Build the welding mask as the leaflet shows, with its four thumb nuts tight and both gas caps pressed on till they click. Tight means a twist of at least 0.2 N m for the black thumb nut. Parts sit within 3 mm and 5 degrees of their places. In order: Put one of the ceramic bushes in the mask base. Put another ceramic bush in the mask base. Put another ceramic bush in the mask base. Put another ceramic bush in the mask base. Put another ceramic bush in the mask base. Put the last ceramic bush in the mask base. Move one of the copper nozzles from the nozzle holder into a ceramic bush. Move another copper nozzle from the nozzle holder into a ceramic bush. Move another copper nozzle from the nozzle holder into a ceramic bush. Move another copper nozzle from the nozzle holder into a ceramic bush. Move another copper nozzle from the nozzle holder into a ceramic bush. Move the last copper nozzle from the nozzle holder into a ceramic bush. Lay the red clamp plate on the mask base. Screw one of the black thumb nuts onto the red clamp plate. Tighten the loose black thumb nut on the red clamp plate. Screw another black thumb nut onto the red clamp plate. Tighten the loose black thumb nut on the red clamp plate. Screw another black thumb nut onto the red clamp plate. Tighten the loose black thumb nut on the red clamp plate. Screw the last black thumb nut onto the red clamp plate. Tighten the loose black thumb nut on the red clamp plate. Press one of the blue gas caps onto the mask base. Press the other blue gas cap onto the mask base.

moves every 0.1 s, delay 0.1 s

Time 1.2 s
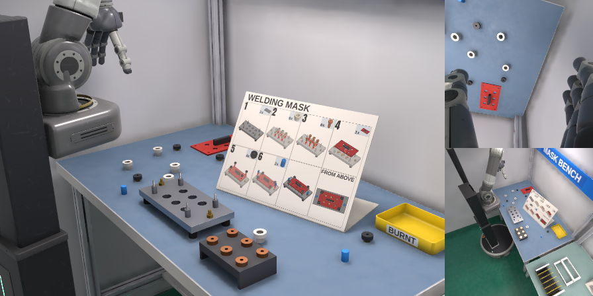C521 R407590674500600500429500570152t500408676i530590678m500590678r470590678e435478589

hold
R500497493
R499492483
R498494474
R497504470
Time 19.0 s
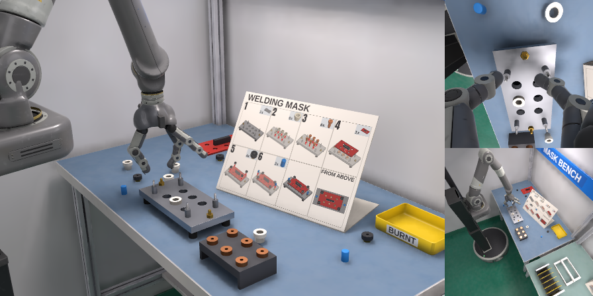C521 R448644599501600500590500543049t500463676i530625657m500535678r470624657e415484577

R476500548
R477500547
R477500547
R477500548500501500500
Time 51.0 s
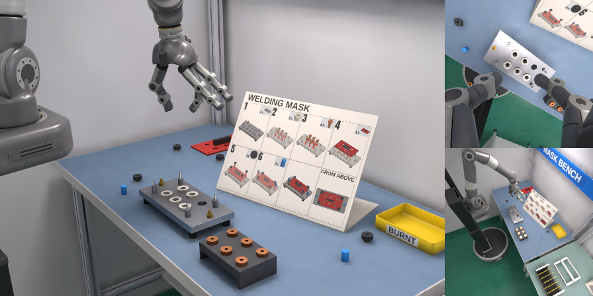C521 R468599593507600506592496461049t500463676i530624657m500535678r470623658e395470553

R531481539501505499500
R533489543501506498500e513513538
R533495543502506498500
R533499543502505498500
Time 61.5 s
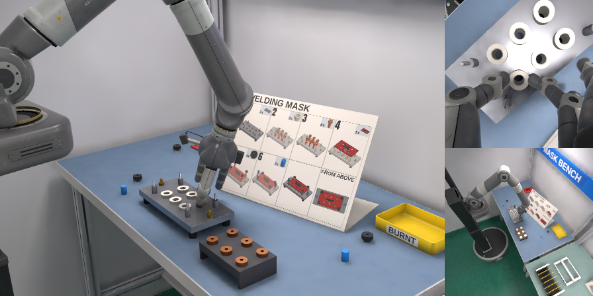C521 R480657570468594506516499599025t500475675i530595676m500523677r470596676e454506558

Rt500498500m500501500
R500500500t500497500m500502500
R500498500t500495500m500503499
R499495500t500491500i500509496m500507499r500508496
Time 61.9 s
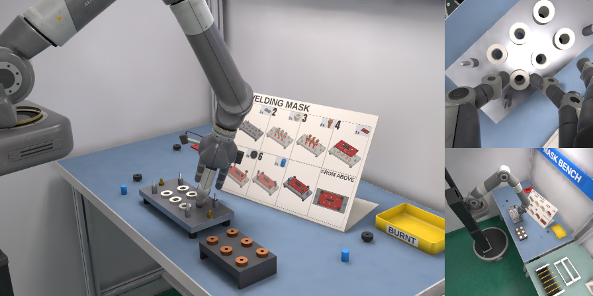C521 R480657570468594506516499599029t500474675i530595676m500526678r470596676e454506558

R499492500t500491500i500517491m500508500r500515491
R500492500i500517490r500520487
R501495500i500516489r500518487
R500498500i500515489r500514489
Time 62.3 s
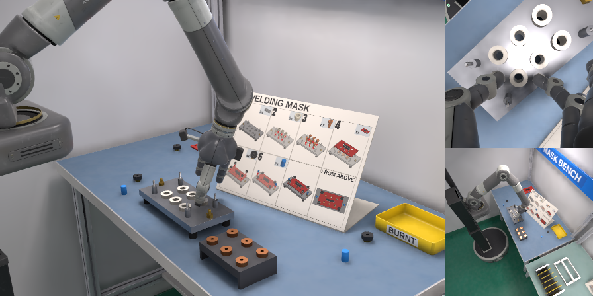C521 R480654570468594507516499599045t500465676i530609669m500533678r470609669e453504557

Rm500501500r500509493
Ri500507494
R500499500500500499500r500502498
R499491500498500492500e484484508
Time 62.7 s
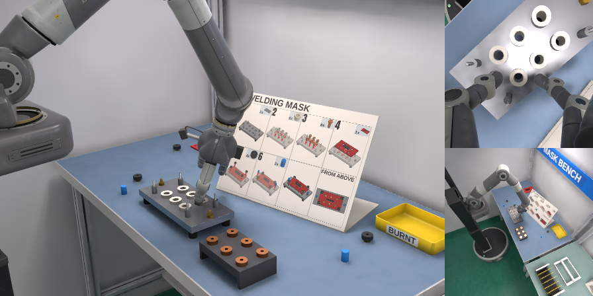C521 R480654570468594507516499599048t500463676i530624658m500534678r470624658e452504557

R498481500496500485500i500504496r500501499
R496476501495500479500i500505496r500503497
R496478501494500478500r500503497
R498486501496500486500r500504496
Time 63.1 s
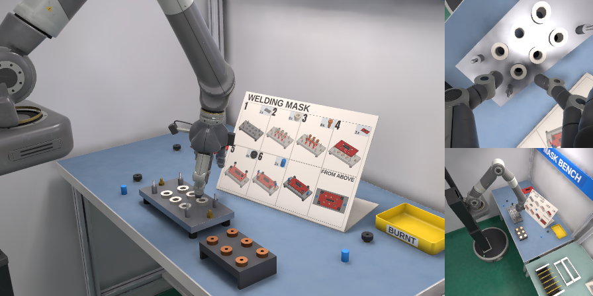C521 R480647570487599503516499599048t500463676i530621660m500535678r470622660e441493560

R500495501498499495500i500501499
hold
hold
Rt500499500m500501500
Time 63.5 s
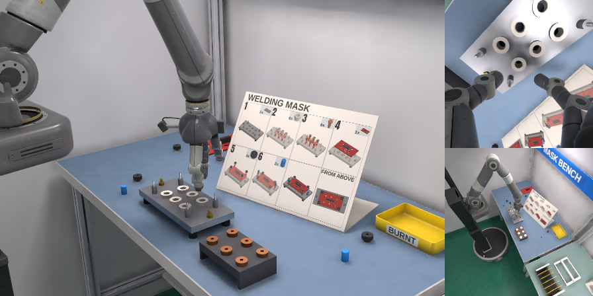C521 R480644570500600500516500599048t500463676i530625657m500535678r470621660e433488562

Rt500491503m500508502
Rt500473506m500526505
Rt500456504m500544503
Rt500453498m500544498
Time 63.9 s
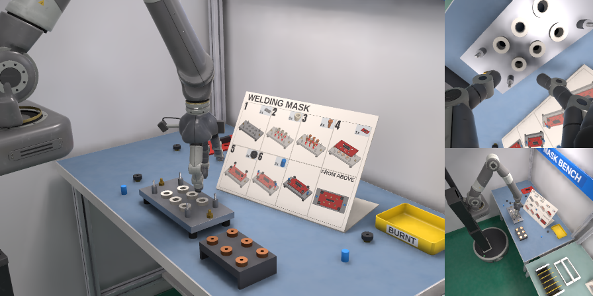C521 R480644570500600500515500599065t500455678i530625657m500544680r470621660e433488563

Rt500467495m500532495
hold
Rt500491496
hold
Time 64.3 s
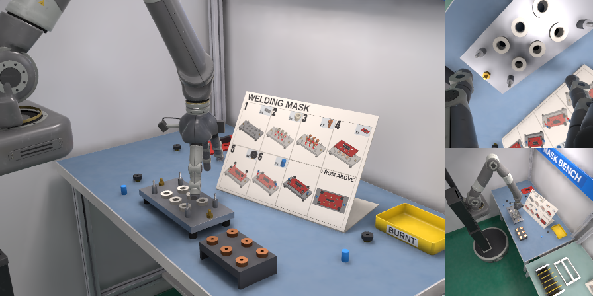C521 R480644570500600500515500599152t500412678i530625657m500589679r470621660e433488563

R500499499t500501499m500496500r500503497
R503496493t500511500m500488500
R506493487500501500500t500512500m500488500
R509493482t500511499m500489499r500504496
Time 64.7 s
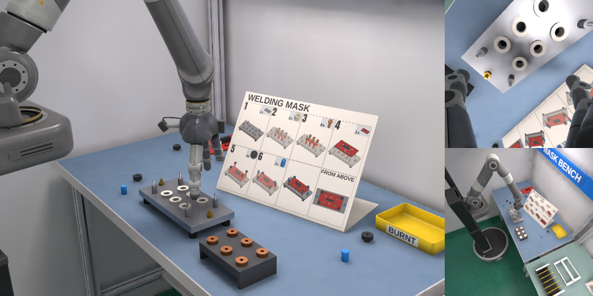C521 R480643569500600500515500599149t500412676i530625657m500585679r470621661e433487562

R510495478t500508499m500489499
R512497474t500507500m500489500
R513499471500501500500t500506500m500488500
R514500469t500506500m500487500
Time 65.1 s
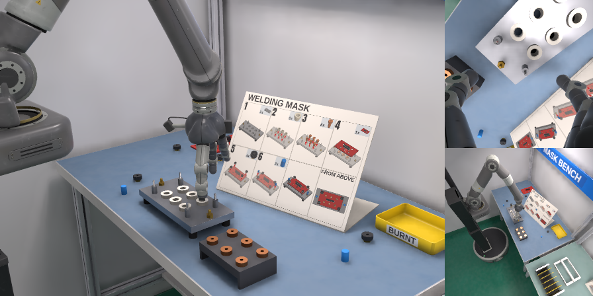C521 R485641560500600500516500599122t500424676i530625657m500570678r470620661e435487556

R514500469t500507500m500488500
R514500470t500508500m500488500
R513500470500501500500t500509500m500488500
R514500470t500509500m500488495
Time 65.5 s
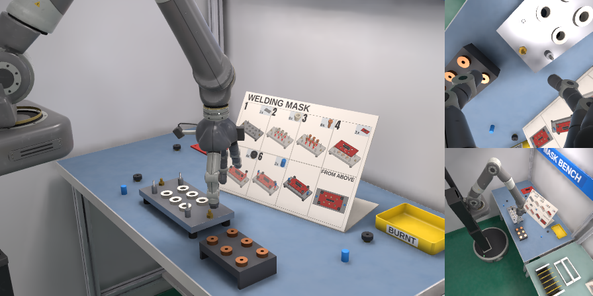C521 R492641547500600500517500599101t500431676i530625657m500555678r470620661e439488549

R514500469t500509500m500488490
R514500469t500510500m500487483
R514500470499501499500t500510500m500488487e508506489
R514500470t500510500m500496493e508507490
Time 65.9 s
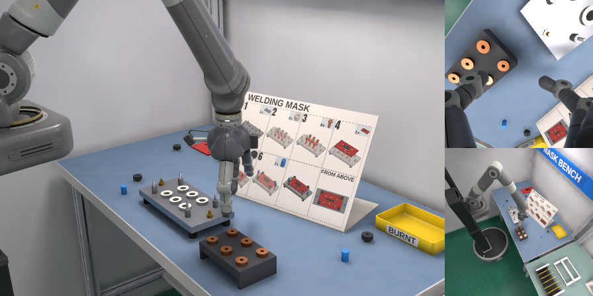C521 R499641533500600500518500598074t500441676i530625657m500539668r470620661e443490541

R514500471500501500500t500510495m500497498e508507487
R513500470t500511489m500497499
R513501470t500511485
R514504471t500512485
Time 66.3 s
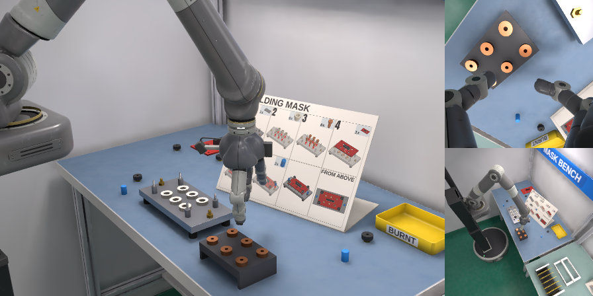C521 R506641520500600500519500598054t500454672i530625657m500532661r470620661e447493536

R513509472500501500500t500509495i500499501m500496499r500504496
R511513476t500506502i500496503m500487495r500502498
R508515481t500497502i500500499m500501500r500505496
R506517487499501499500t500499497i500501499m500504501
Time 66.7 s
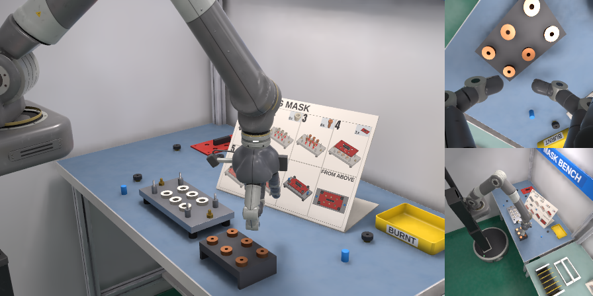C521 R512644508500600500520500598037t500466661i530624658m500526659r470619662e453499529

R504518492t500500496
R502517496t500502497m500503501
R500515498t500502499
R500513500
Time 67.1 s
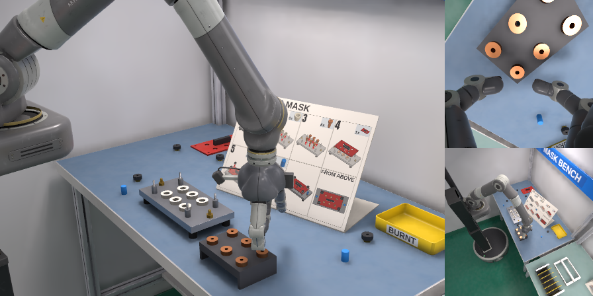C521 R514652504500600500521500598041t500466658i530625657m500530660r470623659e457505526

R500512501r500502498
R500508501t500501500
hold
Rr500503497
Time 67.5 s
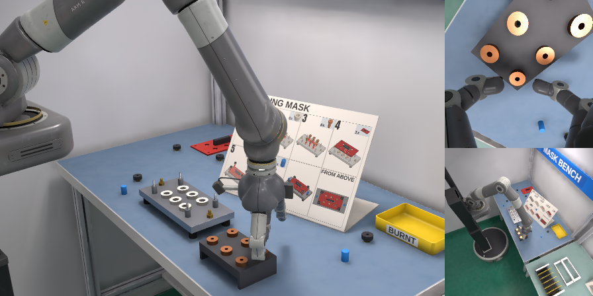C521 R514657504500600500521500598039t500467658i530625657m500530660r470623659e460508525

hold
R500501500t500505500m500496500r500502498
R500507499m500495500
R500513498501500500500t500505500m500495500
R499511499t500504500m500495500
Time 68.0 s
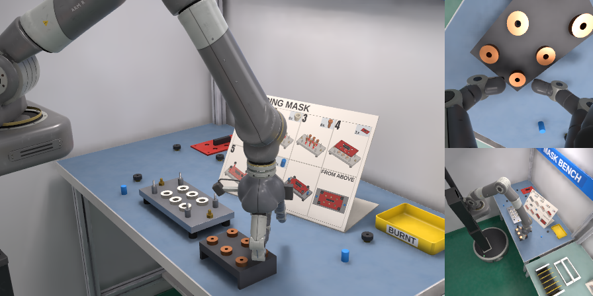C521 R514659504500600500521500598034t500470658i530625657m500527660r470622660e460509525

R499505499500500500500m500495500r500503497
R499502501t500503500m500495500
Rt500503500m500495500
Rt500499500m500495500
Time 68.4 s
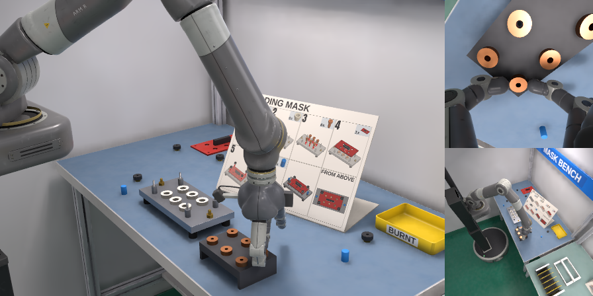C521 R514661504500600500521500598024t500474658i530625657m500522660r470621660e461511524

Rt500502499i500499501m500495498r500503497
Rt500508495i500494505m500485492r500500499
Rt500516492i500493506m500477486r500497503
R500501499t500517491i500493506m500475484r500494505
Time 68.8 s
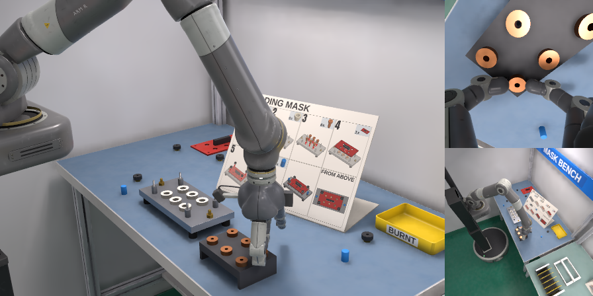C521 R514662504500600500521500598021t500474657i530623658m500519659r470620662e461511524

Rt500518492i500492506m500474485r500494505
R500498500i500492506r500493505
R500488500i500492506
R500477500i500492505m500473483r500496503
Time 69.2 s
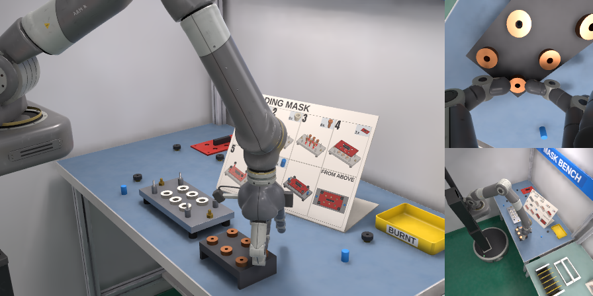C521 R514661504500600500521500598019t500476657i530614666m500519659r470612667e461511524

R499470500i500492505r500495503e488481508
R499467501
R496465509500504501500i500494503r500499501
R489466517500508501500r500497501
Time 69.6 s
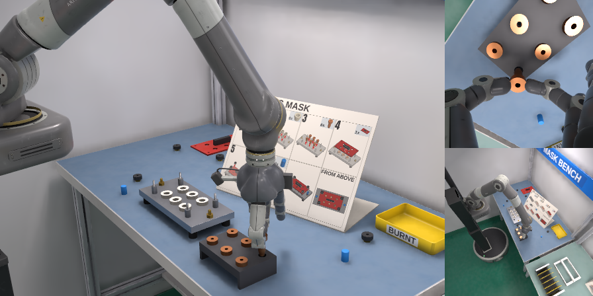C521 R514649504501600500521500598019t500477657i530605672m500519660r470606671e456503526

R481475529500509500500i500495502
R474486538500509500500i500495502r500498501
R471494542500510501500i500495502r500495502
R471498543500510501500
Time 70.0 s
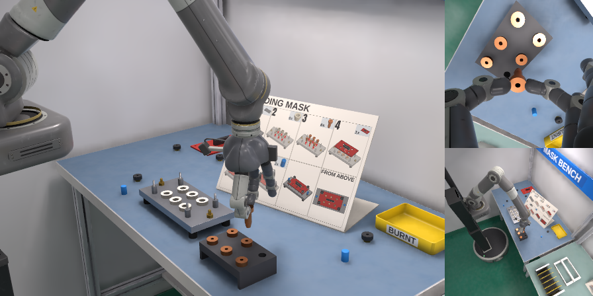C521 R505639516501600500533499594019t500477657i530598675m500519659r470603672e446492534

R471500543500510501500
R471500543500510501500r500495502
R471500543500509501500
R471499543500509501500e481492528
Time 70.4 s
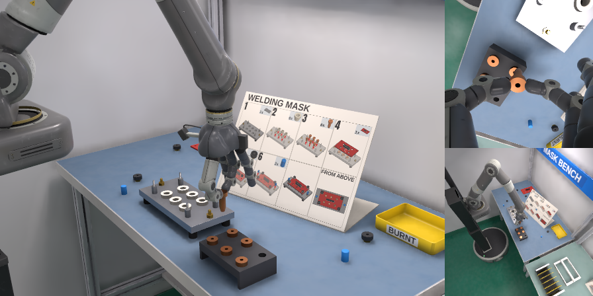C521 R491638534500600500548500588019t500477657i530595676m500519659r470598675e438486545

R471499543500510501500
R471500544500510501500
R471500543500509501500
R471501542500509501500
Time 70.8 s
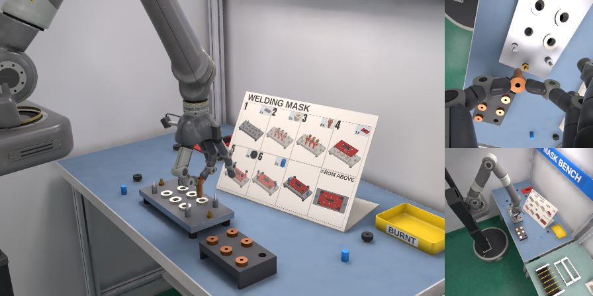C521 R478638553500600499561501580019t500477657i530595676m500519659r470595676e429483557

R472507540500509500500
R474514538500509500500
R483520525500508501500
R492522512501505501500
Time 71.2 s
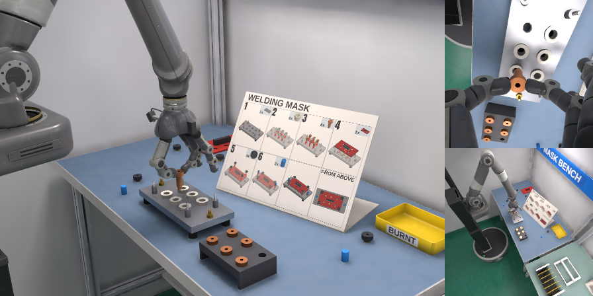C521 R464641570499600499571501570019t500477657i530595676m500519659r470595676e422483567

R498515503501502500500
R500504500
hold
hold
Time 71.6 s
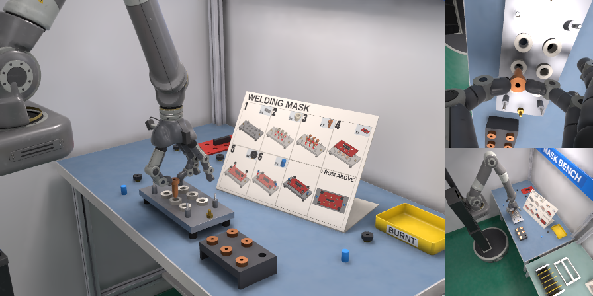C521 R462648573499600499575502566019t500477657i530595676m500519659r470595676e426487570

hold
hold
hold
R501500500
